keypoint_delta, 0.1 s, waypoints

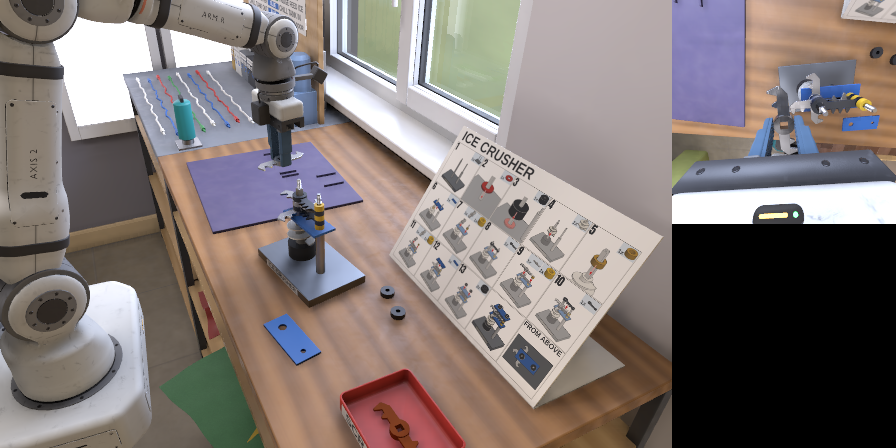R -107 426 900, 1 100 1, 57 1 -82, 27. Camera 643, 0 54 84, 100 0 0

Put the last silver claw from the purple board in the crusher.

R532491457515499477485499521
